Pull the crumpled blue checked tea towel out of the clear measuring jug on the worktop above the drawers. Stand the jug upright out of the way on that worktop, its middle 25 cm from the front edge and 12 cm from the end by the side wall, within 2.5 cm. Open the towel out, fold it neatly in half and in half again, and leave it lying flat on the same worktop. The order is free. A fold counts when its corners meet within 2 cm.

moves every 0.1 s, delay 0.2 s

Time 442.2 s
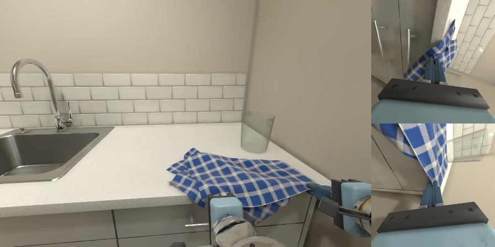C517 R582571336498535594499406535003e551551208 L512571324492539592497408539003e445578256

L500485501
L500488500
L500492500
hold
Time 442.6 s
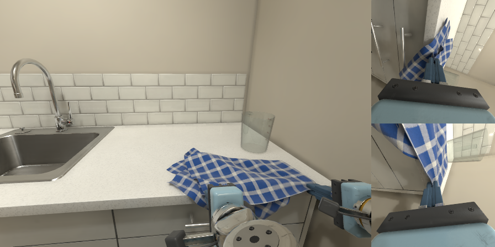C517 R582571336498535594499406535003e551551207 L512565325492540592497408539003e446576256

hold
hold
R499497499 L499497500501500500500
R498495500501500500500 L498495501502500500500
R496492501503500500500 L496492502503500500500
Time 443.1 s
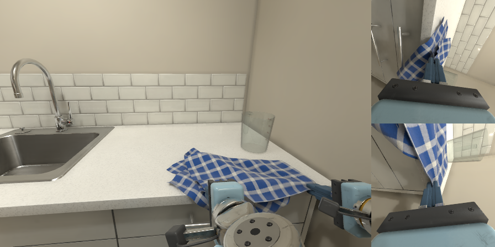C517 R582571336498535594499406535003e551551207 L512564325492539592497408539003e446576256

R494489501504500500500 L494490504504500500500
R492485501505500500500 L492487506505500500500
R490481502507500500500 L489483508506500501500
R488478503509501500500 L487479510507500501500
